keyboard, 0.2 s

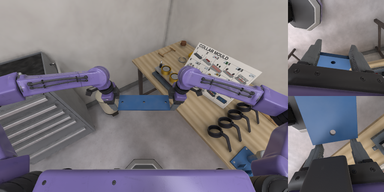R 154 534 329, -15 99 0, 0 0 100, 66. L -154 535 329, 16 99 0, 0 0 100, 67. Base. Head 0 55. Camera 1514, 0 82 57, 100 0 0

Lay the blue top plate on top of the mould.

R> x1 L> x1 B 0 0 -1.3
